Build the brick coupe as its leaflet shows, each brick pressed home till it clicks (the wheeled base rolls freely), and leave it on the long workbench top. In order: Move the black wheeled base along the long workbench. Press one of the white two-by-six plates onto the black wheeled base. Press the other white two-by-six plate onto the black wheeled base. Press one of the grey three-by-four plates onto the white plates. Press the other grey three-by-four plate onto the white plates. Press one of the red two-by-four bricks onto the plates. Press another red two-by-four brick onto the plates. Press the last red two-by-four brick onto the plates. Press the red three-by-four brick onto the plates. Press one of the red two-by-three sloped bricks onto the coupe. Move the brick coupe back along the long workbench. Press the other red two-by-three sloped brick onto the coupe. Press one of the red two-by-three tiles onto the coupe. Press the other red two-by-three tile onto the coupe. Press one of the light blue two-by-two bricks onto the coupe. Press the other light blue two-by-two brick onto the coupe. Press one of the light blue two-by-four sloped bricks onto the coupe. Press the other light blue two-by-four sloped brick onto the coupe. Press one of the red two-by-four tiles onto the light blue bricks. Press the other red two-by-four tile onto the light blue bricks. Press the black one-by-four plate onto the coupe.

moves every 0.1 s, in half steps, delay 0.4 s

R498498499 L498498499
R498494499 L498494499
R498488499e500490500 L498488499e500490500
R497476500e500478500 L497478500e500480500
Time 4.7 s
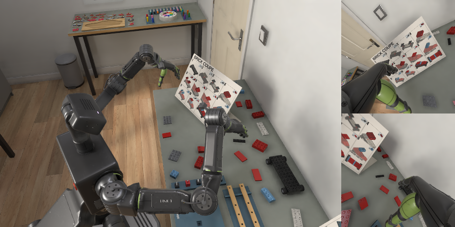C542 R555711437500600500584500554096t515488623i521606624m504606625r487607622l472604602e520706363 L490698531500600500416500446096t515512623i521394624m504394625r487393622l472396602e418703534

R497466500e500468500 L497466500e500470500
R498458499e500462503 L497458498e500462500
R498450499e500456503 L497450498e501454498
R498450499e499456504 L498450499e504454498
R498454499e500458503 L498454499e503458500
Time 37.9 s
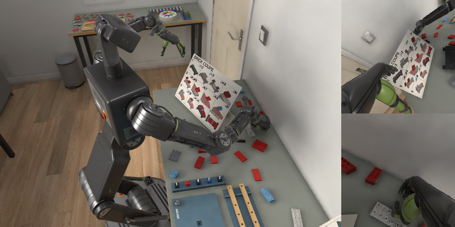C542 R609761499497597524599500513010t517529607i518566607m506543574r490540566l479539560e540702424 L495683573500600500401500514096t515512623i521394624m504394625r487393622l472396602e403665587

R496502495t500499500
R495502494
R496502492
Rt500498501
Rt499498501
hold
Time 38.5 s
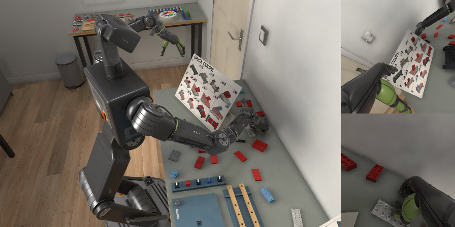C542 R609764499497597524599500513009t518530606i518566607m506543574r490540566l479539560e539703425 L495683573500600500401500514096t515512623i521394624m504394625r487393622l472396602e403665587

Rt499503501i500495500
Rt499504501
Ri500495500
Rt499503500i500495500
Ri500495500
R499500494t499502499i500495500
Rt499503500i500495500
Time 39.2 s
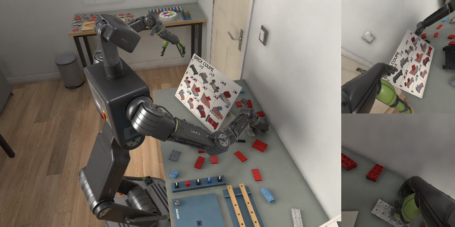C542 R609764499497597524599500513007t518531607i518562608m506543574r490540566l479539560e538704424 L495683573500600500401500514096t515512623i521394624m504394625r487393622l472396602e403665587

Rt500503500i501495500
Rt500503500i501495499
Rt499503500
Rt499503500
Rt500504500
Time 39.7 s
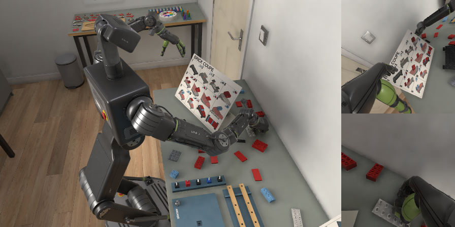C542 R609764499497597524599500513000t518535606i519555608m506543574r490540566l479539560e538704424 L496683573500600500401500514096t515512623i521394624m504394625r487393622l472396602e403665587

Rt500505499
Rt500501499
Rt500503497i500496498m500500499r500500498l500500499
Rt501504497i501495497m500500498l500500498
R498498499t500501499i500500499
Rt500495500i499509500m500500501r500500501l500500501
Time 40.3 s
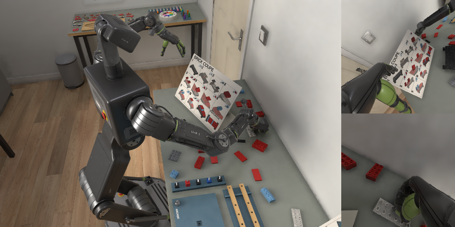C542 R609764499497597524599500513000t518540607i519552608m506543574r490540566l479539560e538704424 L495683573500600500401500514096t515512623i521394624m504394625r487393622l472396602e403665587

Rt500490502i498514501m500500502
Rt500489502
R498498499t500491502
Rt500494500
hold
Rt499497499
hold
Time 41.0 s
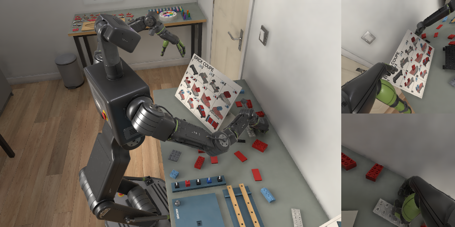C542 R609764499497597524599500513006t518532607i518563608m506543574r490540566l479539559e538704424 L496683573500600500401500514096t515512623i521394624m504394625r487393622l472396602e403665587

R498494499t499499500
R498476496t499501499
R499452492t500502500
R501438468t500502500
R505436444t501502501
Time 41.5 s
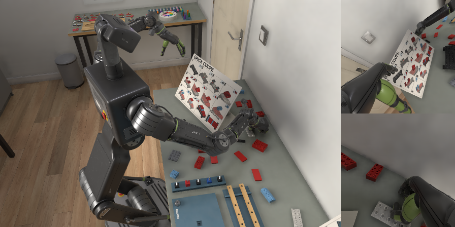C542 R609764499497597524599500513013t517526606i518565608m506543574r490540566l479539559e538704424 L496683573500600500401500514096t515512623i521394624m504394625r487393622l472396602e403665587

R505440421
R504446408t500501500
R505450401
R505452401e498468413
R505452401
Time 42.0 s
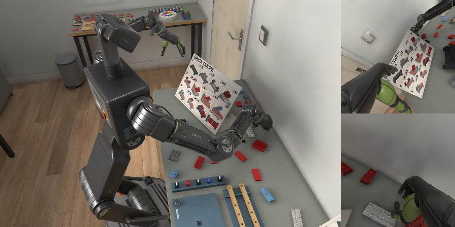C542 R609750491498597524599499513011t517528606i518565608m506543574r490540566l479539559e541701415 L496683573500600500401500514096t515512623i521394624m504394625r487393622l472396602e403665587

R505452401
R505454404
R505454404
R504452405497504500500
R504450405494508501500
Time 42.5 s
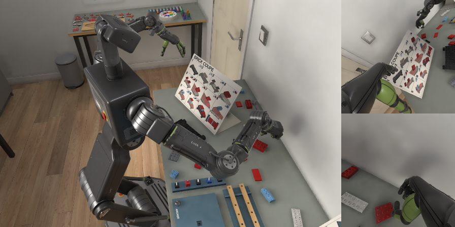C542 R611737464498597524599499513010t517529606i518565608m506543574r490540566l479539559e540694390 L496683573500600500401500514096t515512623i521394624m504394625r487393622l472396602e403665587

R503452410492510501500
R503450410490512500500
R503452410490512500500
R503452410492512501500
R503454410492512501500
